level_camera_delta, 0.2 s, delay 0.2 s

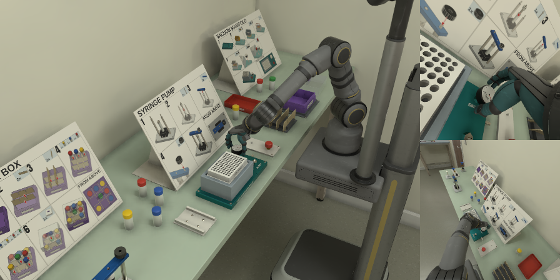R 87 911 1285, 0 100 0, -70 0 71, 54, tips 13 6 105, 18 72 106, 3 73 106. Base. Camera 974, 0 56 83, 100 1 0

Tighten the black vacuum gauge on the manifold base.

R504500499500405500501t500501500i500501500m500500500 B500500500
